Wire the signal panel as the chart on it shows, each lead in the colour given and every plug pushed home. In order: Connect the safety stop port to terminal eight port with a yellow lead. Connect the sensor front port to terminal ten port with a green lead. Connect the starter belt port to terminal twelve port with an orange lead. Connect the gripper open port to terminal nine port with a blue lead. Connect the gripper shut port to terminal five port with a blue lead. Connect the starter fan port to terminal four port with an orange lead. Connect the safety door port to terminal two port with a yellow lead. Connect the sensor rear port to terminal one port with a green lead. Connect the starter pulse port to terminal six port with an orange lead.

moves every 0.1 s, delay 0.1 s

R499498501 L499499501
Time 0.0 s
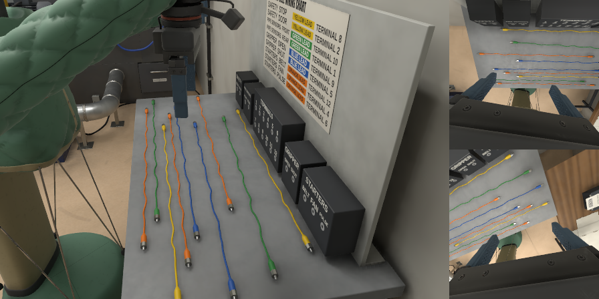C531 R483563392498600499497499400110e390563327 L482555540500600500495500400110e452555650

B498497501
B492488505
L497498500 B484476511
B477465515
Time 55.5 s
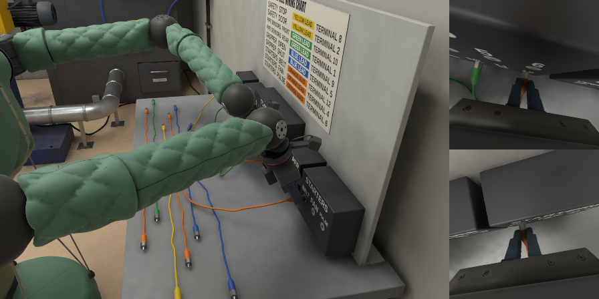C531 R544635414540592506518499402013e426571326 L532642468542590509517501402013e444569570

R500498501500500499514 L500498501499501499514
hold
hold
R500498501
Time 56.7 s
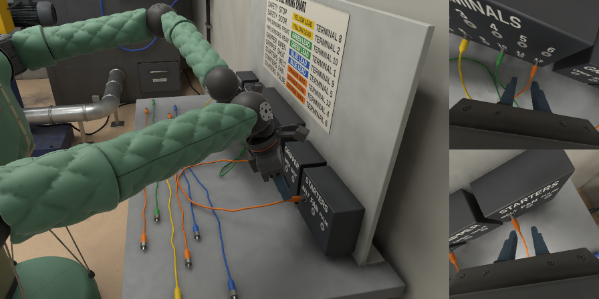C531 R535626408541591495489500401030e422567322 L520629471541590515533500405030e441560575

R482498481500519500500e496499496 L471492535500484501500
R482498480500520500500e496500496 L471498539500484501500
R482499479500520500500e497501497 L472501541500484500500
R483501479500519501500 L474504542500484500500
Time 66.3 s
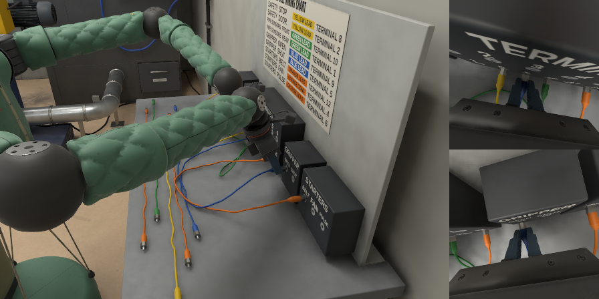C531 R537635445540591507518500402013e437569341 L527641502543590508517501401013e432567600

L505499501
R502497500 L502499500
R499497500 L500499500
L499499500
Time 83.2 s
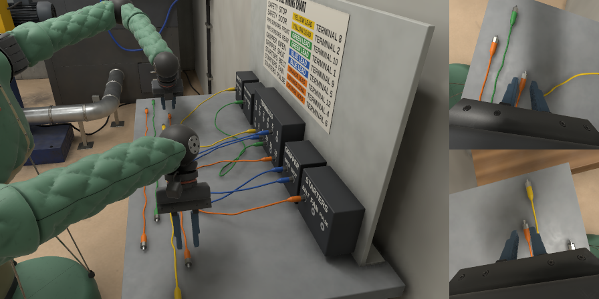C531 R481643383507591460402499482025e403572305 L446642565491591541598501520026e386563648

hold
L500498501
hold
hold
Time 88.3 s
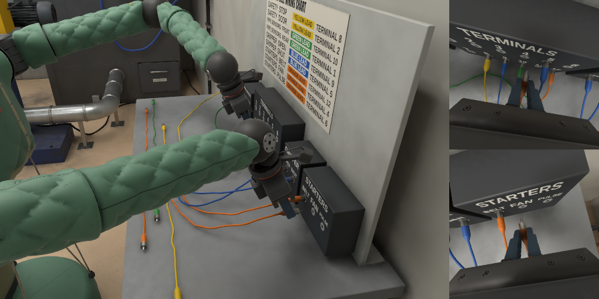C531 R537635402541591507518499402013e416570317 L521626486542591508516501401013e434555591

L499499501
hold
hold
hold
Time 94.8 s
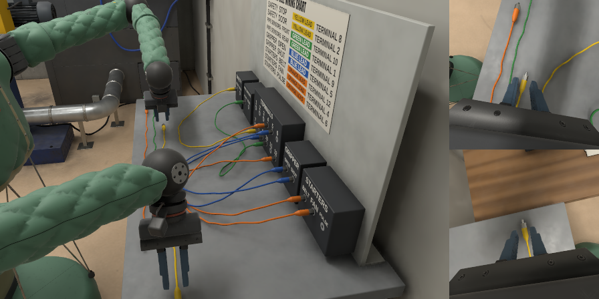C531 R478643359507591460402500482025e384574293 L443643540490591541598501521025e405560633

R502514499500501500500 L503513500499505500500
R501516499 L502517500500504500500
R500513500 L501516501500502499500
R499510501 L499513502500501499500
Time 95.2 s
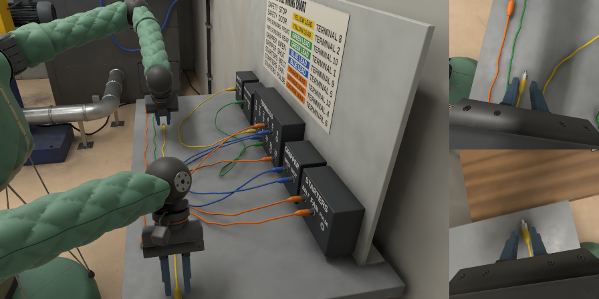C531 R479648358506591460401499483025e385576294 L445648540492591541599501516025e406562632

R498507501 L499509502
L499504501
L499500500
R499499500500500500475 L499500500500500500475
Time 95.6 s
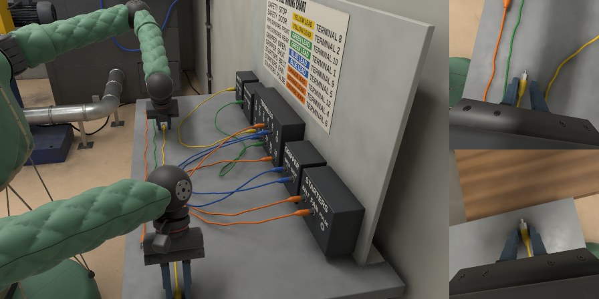C531 R479652358506591460401499483025e385577294 L445652541493591541599500516025e407565632

hold
hold
hold
hold
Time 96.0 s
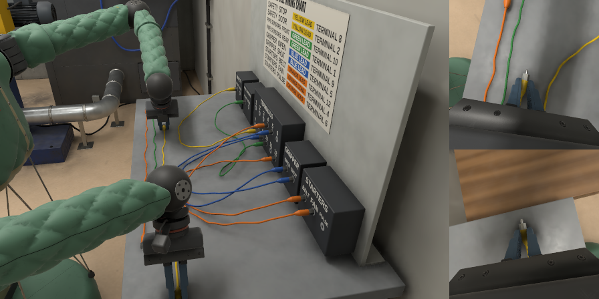C531 R478652358506591460401499483013e385577294 L445652540493591542599500516013e407565632

hold
R503486504500496500500e507493504 L502493500500503500500
R506471508500492500500 L504485499500507500500
R509457511500489500500 L506477498500511500500
R510451515499487500500 L507473497500513500500
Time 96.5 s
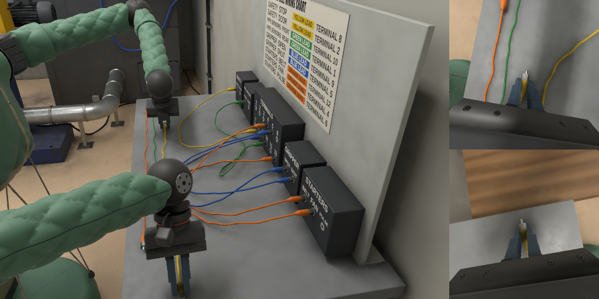C531 R480647360508591460403499477013e385575294 L446650540495591542599501511013e407563632

R511452523499485500500 L508470496500514499500e501483494
R511460532500484500500e521485513 L508470495500514499500
R511473541500484500500e527485517 L508471495500514500500
R510484549500485499500e533486522 L509473497500514500500
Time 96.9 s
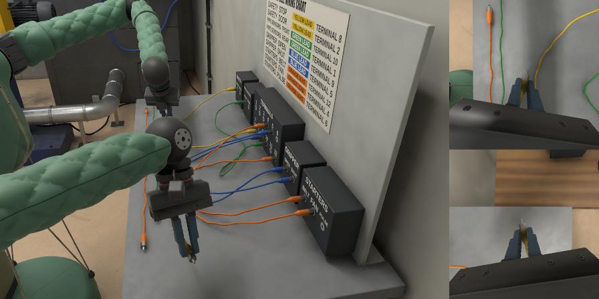C531 R485628369517591463410499457013e389569297 L449638538504591542600500491013e406556631

R510493553500486499500 L510477500500514500500
R510495556500486500500 L511480503500514500500
R510496556500486500500 L515485508500514500500
R510494555500486500500 L518491513500514500500
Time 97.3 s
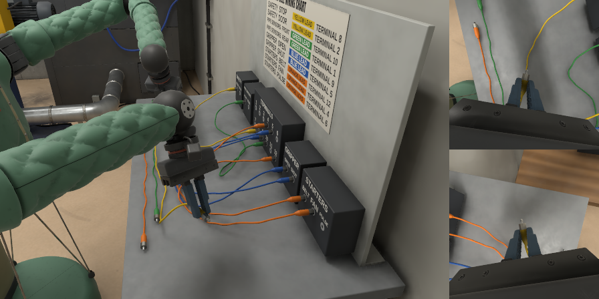C531 R490624391525591467421499439013e402564306 L454628537512591541595501470013e404551632

R509494554501486500500e535492531 L519495517500514499500
R509496555501485500500e534491532 L520497519500515499500
R510495554500486499500 L520498521500514499500
R511494554500486499500 L521499521500514500500
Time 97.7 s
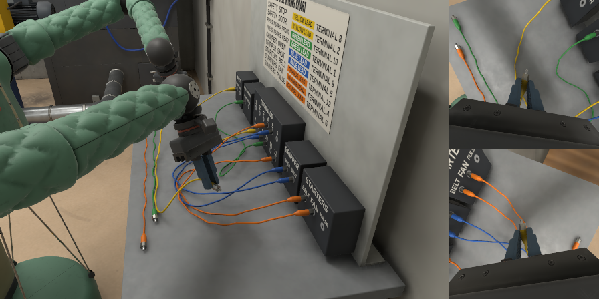C531 R494623414531591473436499423013e416560318 L462626544521591537587500450013e398551637

R511493553500486500500 L522500521500514500500
R511492554501485500500e530495537 L523500521500515499500e489505509
R510494553501486499500e528495538 L522499519500514499500
R510494555500485499500 L522498517500514499500
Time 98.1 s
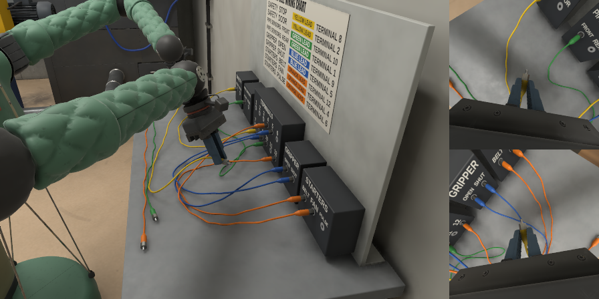C531 R499621437536591480453499412013e428557332 L472627553528591532575501433013e392553642

R509495555500486500500 L522498517500514499500
R508495554501486500500 L522498517500515499500
R508494554501486499500 L522497518500515500500
R508494553500486499500e522499541 L522497518500514500500
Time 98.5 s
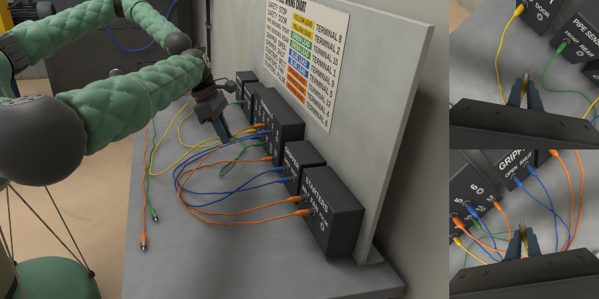C531 R503619461539591488472499404013e439556348 L482626561535590525559500419013e386555647

R507494552500486500500e520499541 L522497518500514499500
R507494553501485500500e519502542 L521498519500514499500
R508495552501486499500 L521499518500514499500
R510495554500486499500 L522499518501514499500
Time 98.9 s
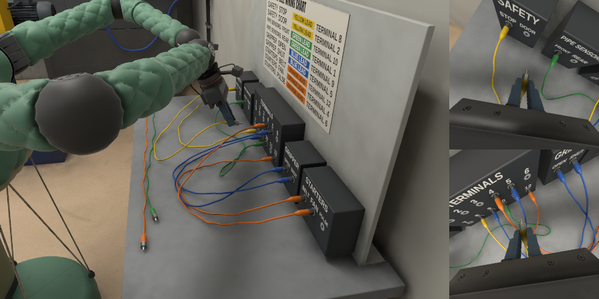C531 R507617484541591496493499400013e446554364 L491626569539590517540500409013e382558650

R510497553500486499500 L521504518501513499500
R510499550501487500500 L519510517500511500500e503508500
R511509539501490500500 L514515513500508500500e506508498
R512519524501495499500 L509515508500504499500e506508498
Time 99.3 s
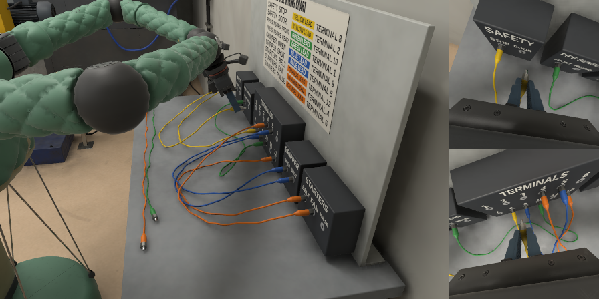C531 R511617507541591505514499401013e453555382 L500629578542590510522500402013e380561652

R510520512 L505512505500502499500
R507512504 L502506503500502500500
R503506501500500500500 L500502501
hold
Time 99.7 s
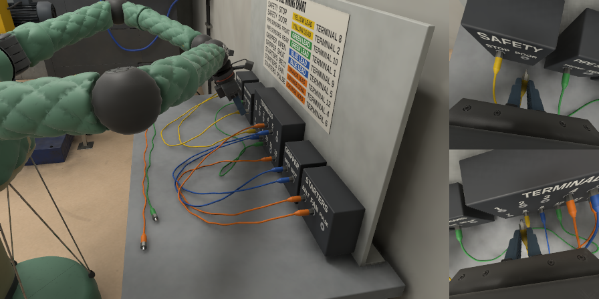C531 R516624515541591507518499402013e455560389 L503635581543590508517500401013e380563652

hold
hold
hold
hold
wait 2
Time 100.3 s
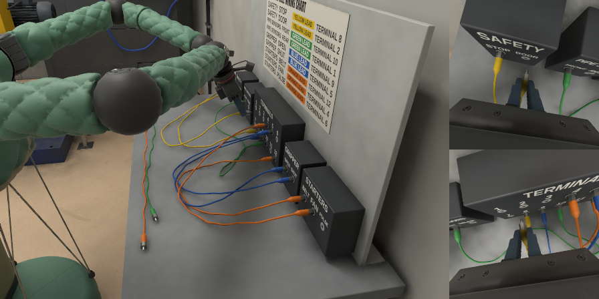C531 R516625515541591507518499402013e455561390 L504635581543590507517500401013e380563652

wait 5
R499498498 L499497497
R499498497
hold
hold
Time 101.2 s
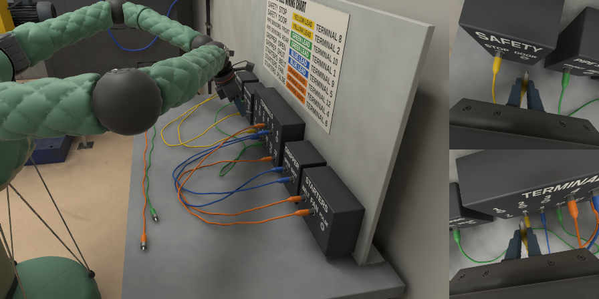C531 R516625515541591507518499402013e455561389 L504635581543590507517500401013e380563652

hold
R505499496 L504500505
R512499494 L509501509
R514499496 L511500507
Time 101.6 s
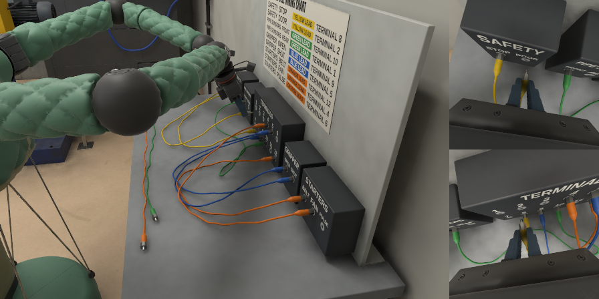C531 R518625514541591507518499402013e455561389 L505635582543590507517500401013e380563652

R512498499 L510498503501500500500
R509498501 L509498501
R510497501 L509498501
R510498501 L509498501
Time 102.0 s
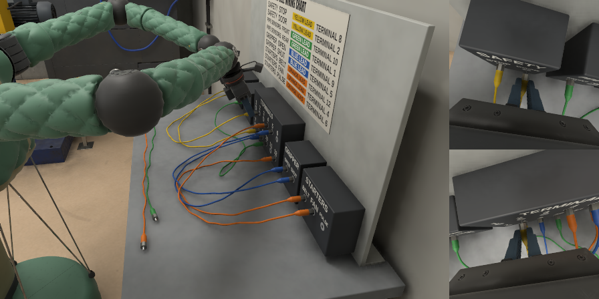C531 R523625514541591507518499402013e456562390 L509636584542590508517501401013e382563651

R511498502 L511501501
R510498502 L509501500
R505498501
R502498500 L502501499
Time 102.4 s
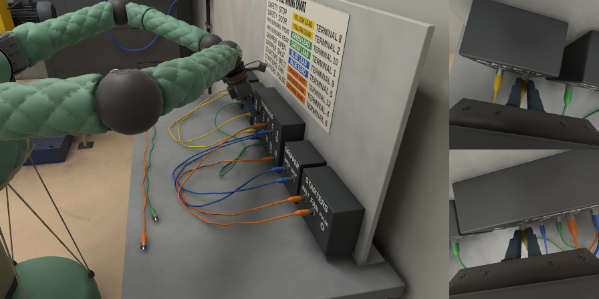C531 R525625514539592506518499402013e456562393 L511635585542591508517501401013e384564649

R499498500 L499500498
R499497499
R499497499
hold
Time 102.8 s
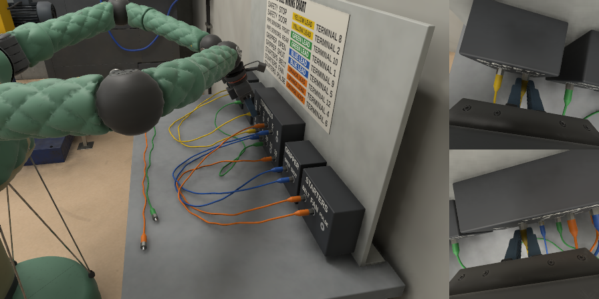C531 R525625514540591506518499402013e456562392 L511636585543590508517501401013e384564650

hold
R499497499501500499514 L500500498500500500515
L500500498500500500514
hold
R499498499500500500500
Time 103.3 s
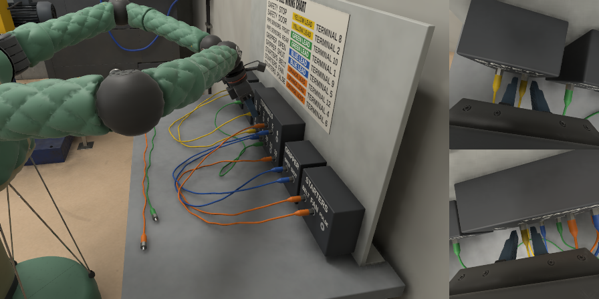C531 R525625514541591507518500402027e456562391 L511636584542590508517501402027e384564650

R495492498500501500500 L493490499500499500500
R488482496500502500500 L486479498500496500500e498493500
R481476489500505500500 L478474501500491500500e494491502
R475478478500510500503 L472478507500486500503e490494505
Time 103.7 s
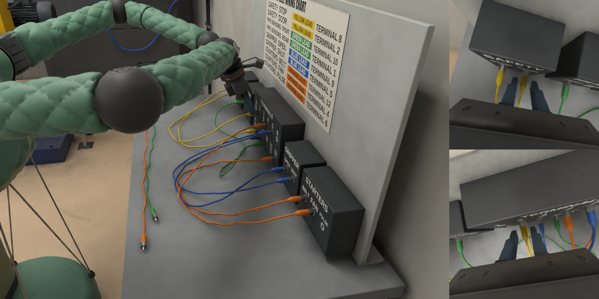C531 R522621513541591506516499401027e455560390 L508631584542590510521501402027e382562651

R471486468500515500500 L469486512500483500500
R470493462500517500500 L469493514500482500500
R469500459500518501495 L468498513500481501495
R470505457500518501500e492498475 L466500510500481501500
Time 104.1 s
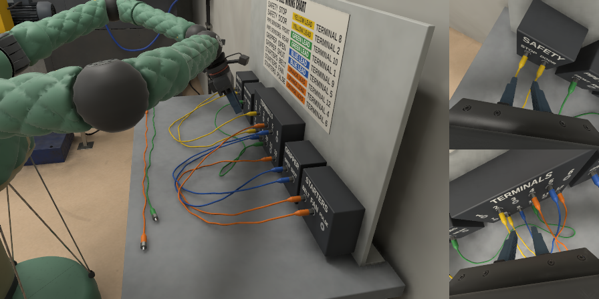C531 R510616500542591497494500400030e452554380 L495626589539590520545500411030e374560655

R470508457500518501500 L465501507500482501500
R469509459500518501500 L464502504500482500500
R469511459500518501500 L464504502500481500500e494501503
R470512457499518500500 L463504503500481501500
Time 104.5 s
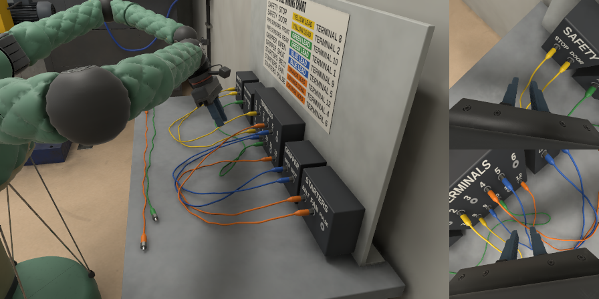C531 R498619482539591487468500405025e447553367 L480628592532590529568500426025e368562658

R471512454499518500500 L461503504500481501500
R472511455500518501500 L461504504500482500500
R471511455500518501500 L461505504500482500500
R469510454500519501500e486507472 L461506505500481501500e492504504
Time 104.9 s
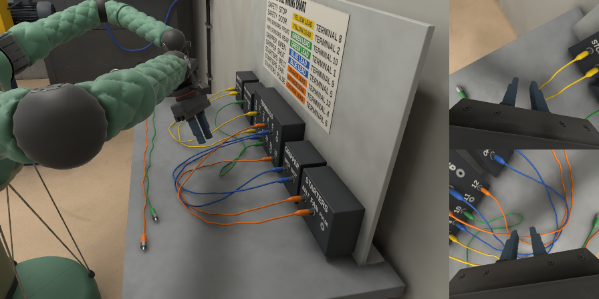C531 R486624464535591477445500417025e442555355 L465630594523590536585500447025e362563661

R469510454500519501500e485506472 L462505504500481501500
R470511456500518501500 L462504503500481501500
R470512457500518501500 L461503503500481501500
R471509457500518501500 L461502502500481500500
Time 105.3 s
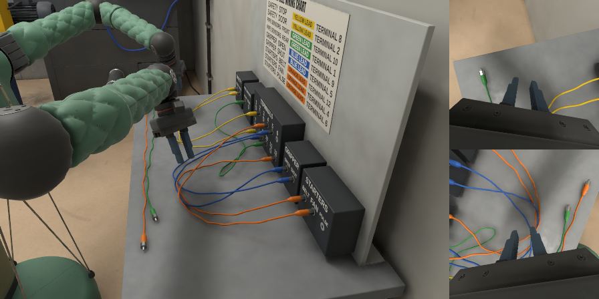C531 R473629445527591470425500434025e435558341 L449633596511591541596500473025e355565663

R471509457500518500500 L461502503500481500500
R471510459499517500500 L462503504500482501500
R474515464499514501500e482511476 L465509506500484501500
R479521471500509501500e485512482 L470519509500487500500e485509504
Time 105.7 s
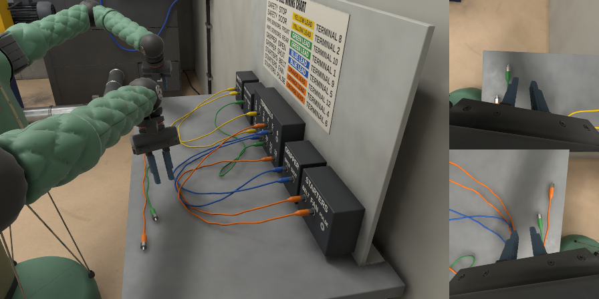C531 R462634427519591464411500455025e425562327 L433634598500591542600500500025e347569666

R484522480500505500500 L477522509500491500500
R490516488 L486516506500495500500
R494509494 L493509503500497501500
L497503501
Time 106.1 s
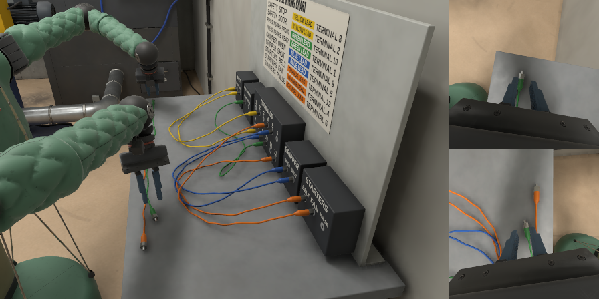C531 R456642420516591462408500461025e420567320 L424643602495591542599500512025e340573668

R499500498 L499499499500500500500
hold
hold
hold
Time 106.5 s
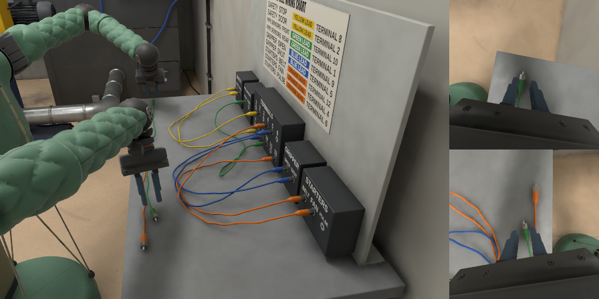C531 R456643420516591462408500461025e419567320 L424643602494591542599501512025e339574668

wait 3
R500507500500501501500 L498507498500497500500
R500516500 L498515497500495500500
R500519500500501500500 L498517497
R499517499 L498513498
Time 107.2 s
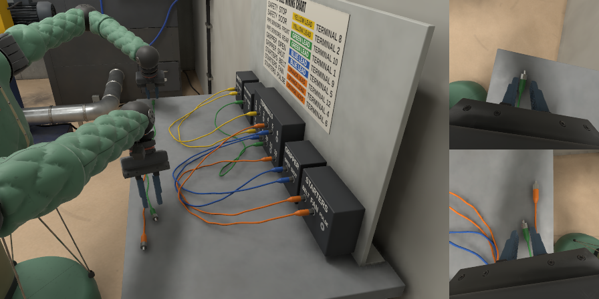C531 R456646420515591462408499462025e420569320 L424647601493591541599501516025e341574668

R499512499 L498509499
R499508499 L498506499
R499504499 L499503499
hold
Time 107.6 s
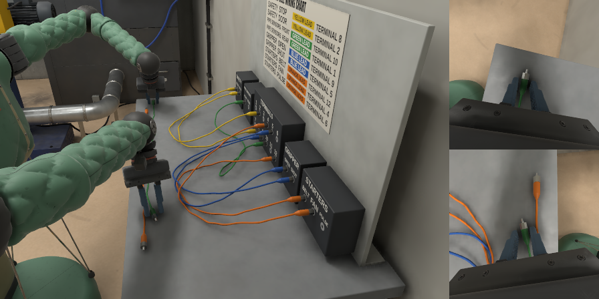C531 R456652420515591462407499462025e421572321 L424652601492591541599501517025e342576668

hold
R499500499500500500475 L499499500500500500476
hold
hold
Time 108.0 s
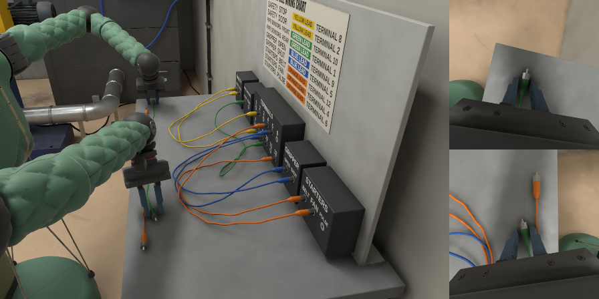C531 R456652420515591462407499462023e421572321 L424652601492591541599501517019e342576668

L499499499
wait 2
R502490501500496500500e502493503 L503487497500505500500
R505479504500491500500 L508474495500510500500
R506466506500488500500 L510461493500515500500e505487498
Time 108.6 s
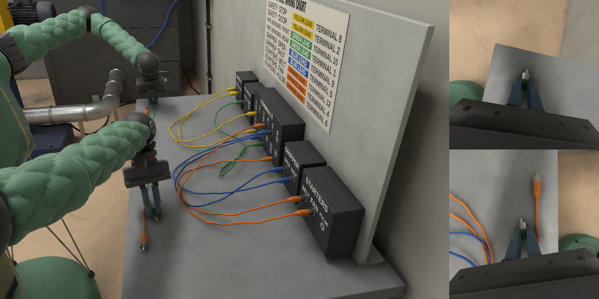C531 R456651420516591462408499460013e421571321 L424651601493591542599501514013e342575668

R506459508500485500500 L511454491500518500500e506485497
R508458511500484500500 L515454488500519499500e508483497
R510462514500484500500 L519461486501519500500e516484495
R514468519500484500500 L527473482501519500500
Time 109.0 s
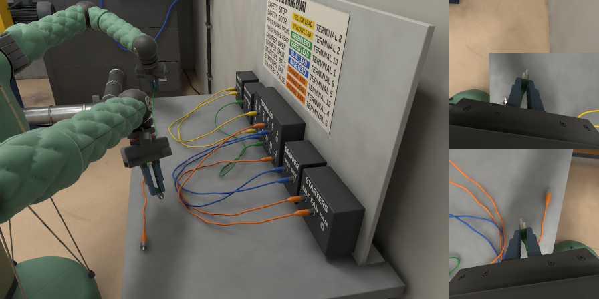C531 R460636424523591466418499442013e420563321 L430634597504591541599500489013e342570667

R518476524500484500500 L533485479500519500500
R524483530500484500500 L539493475500520500500
R527488533500485499500e521492526 L540497474500519499500
R528491536501484499500e521494527 L541498472500519499500
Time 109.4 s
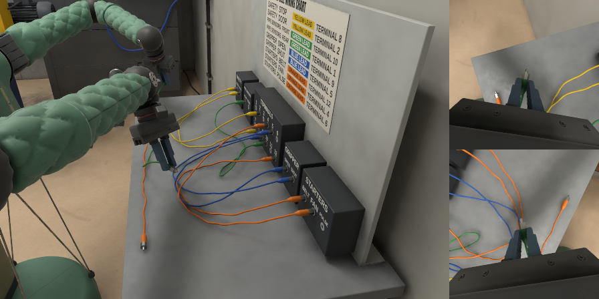C531 R468625435530591472435498424013e424557327 L443626589515591539592501461013e354564664

R527492538501484499500e522497530 L541497471500519499500
R527493539501484499500e522499531 L541497470500519499500
R527493540500484499500e522499532 L542497469500520499500
R528494540500484499500e521501532 L541498470500520499500
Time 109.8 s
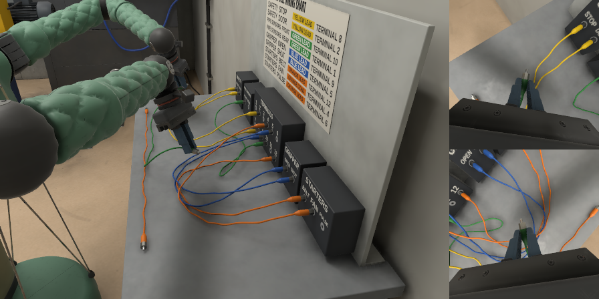C531 R480622451536591480454499411013e433554339 L461626577526591534578501437013e369559657

R529495540501484499500e519502530 L539499470500520499500
R529495539501484499500 L538499470500519499500
R528495538501484499500 L539499470500519499500
R526494537501484499500 L539499470499520500500e531497479
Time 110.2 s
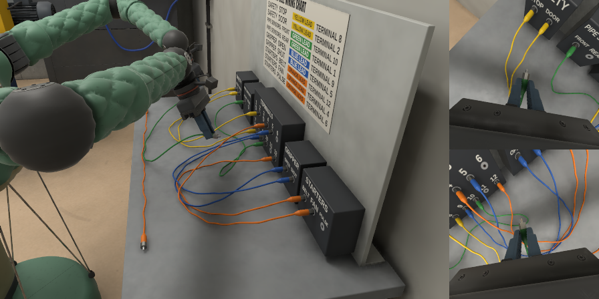C531 R492620469540591489476499403013e440553352 L479626565535590525557501418013e382557650

R524492536500484499500 L538499470499520500500
R524491537500484500500 L539497470500519499500
R524492537501485500500 L539500471500518499500
R522494531501487499500 L534510477500514499500
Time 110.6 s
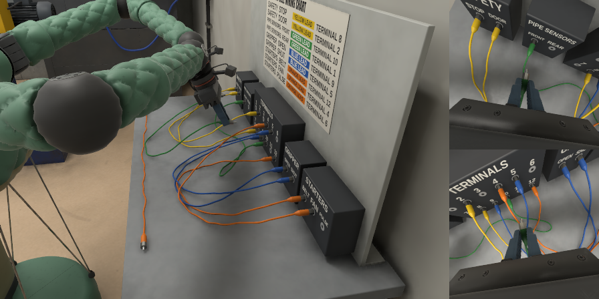C531 R503618485542591499499499400013e446554364 L496626552540591514531501405013e394555641

R518495524501489499500 L526520482500509499500
R512496517501492499500 L516521489
R507497510500495499500 L508516494
R502497505 L503508498e509505493
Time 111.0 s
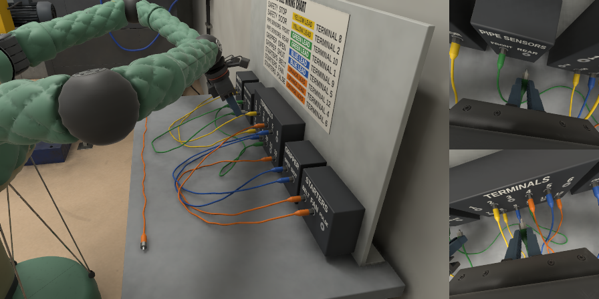C531 R512616497542591506515499401013e449555372 L508633545542590508517501401013e403559635

hold
R499498499
hold
L499499499
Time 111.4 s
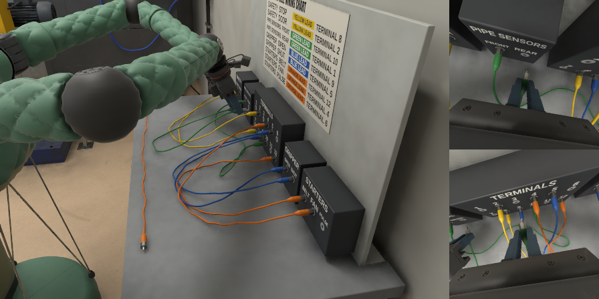C531 R512616498542590507518499402013e450555373 L509635545543590508517501401013e404559634

hold
hold
hold
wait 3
L505498505500501500500
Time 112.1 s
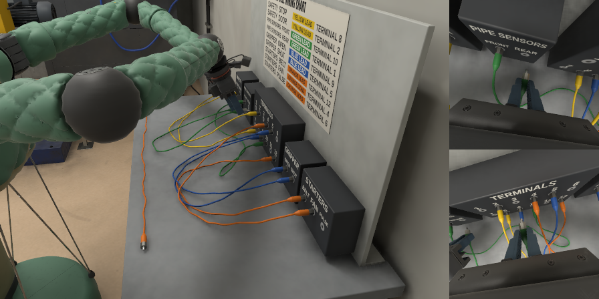C531 R512616498542590507517499402013e450555373 L509636545543590508517501401013e404559634

L511498510
L512498508
L511498503
L510497501
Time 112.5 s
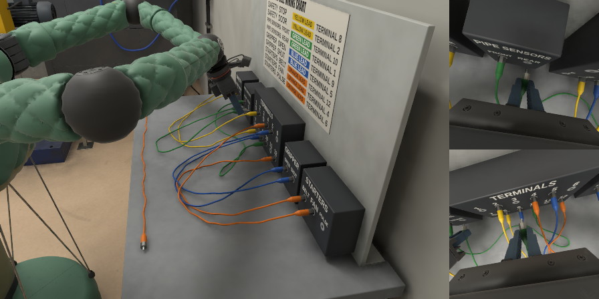C531 R512616498542590507517499402013e450555373 L513636548542590508516501401013e404560634

L510497502
L510497502
L512498501
hold
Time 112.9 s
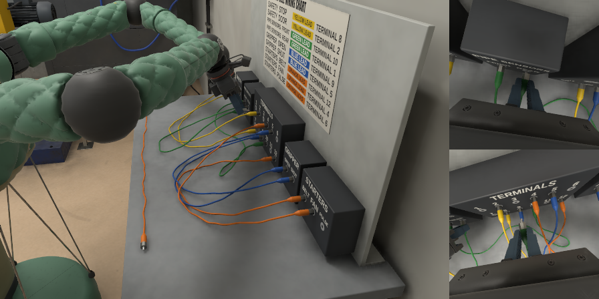C531 R512616498542590507517499402013e450555373 L516635549542591508516501401013e405560633

hold
L503498500
L501498499
L500498499
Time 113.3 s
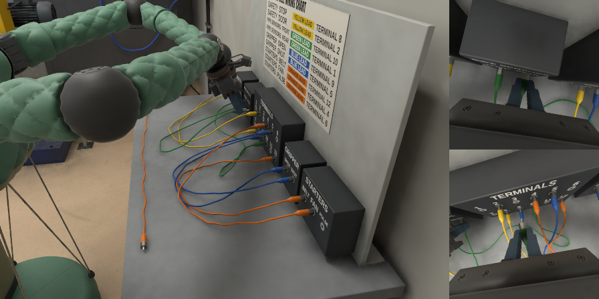C531 R512616498542590507517499402013e450555373 L517635549541591508516501401013e406560632

hold
hold
L500498499500500499514
hold
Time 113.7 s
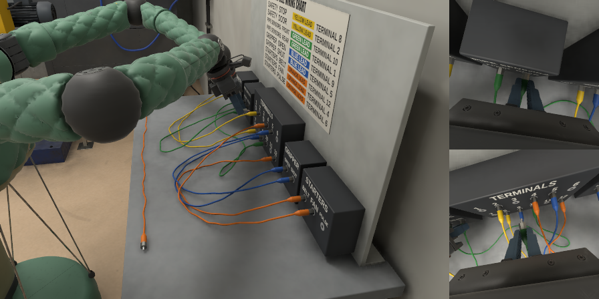C531 R513616498542590507517499402013e450555373 L517635549542590508516501401013e406560632

hold
hold
L495492498
L488482497
